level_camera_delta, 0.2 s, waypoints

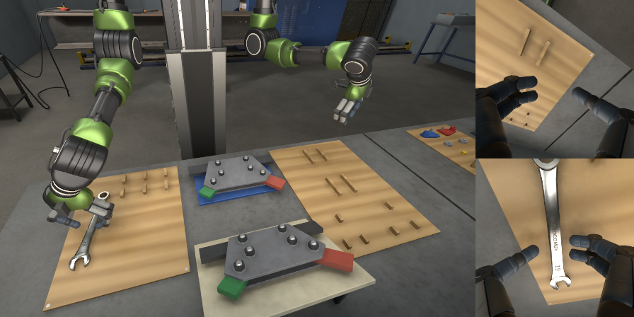R -369 524 345, 2 100 2, 99 -3 16, 42, tips 0 -31 130, 12 28 130, -12 28 131. L 393 383 696, 1 100 0, 75 0 66, 47, tips 0 33 129, 12 -32 131, -12 -31 130. Base. Camera 537, 2 63 77, 100 -4 0

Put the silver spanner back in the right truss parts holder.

R498465511500500500498t500502499i500500500m500500500 L500500500500500500501t500500500i500501500m500500500 B500500500
